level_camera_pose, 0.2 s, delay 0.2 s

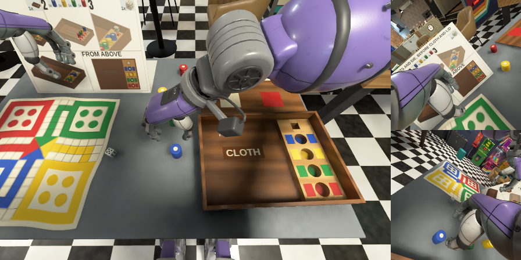R -55 310 166, 0 100 0, -100 0 9, 47, tips 15 16 125, 24 78 126, 6 78 125, -10 40 66. L -328 246 323, 0 100 0, -17 0 -98, 39, tips 15 -20 124, 21 -74 125, 4 -74 125, -12 -75 122. Base. Head 0 60. Camera 428, 0 87 50, 100 0 0
R486578291500600500400500509047t500500500i500500500m500500500r500500500 L418561331500600500483500402039t500500500i500500500m500500500r500500500 B500500500 E500500

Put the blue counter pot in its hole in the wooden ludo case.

R486589292500600500400500509047t500499500 L418561331500600500483500402040i500499500
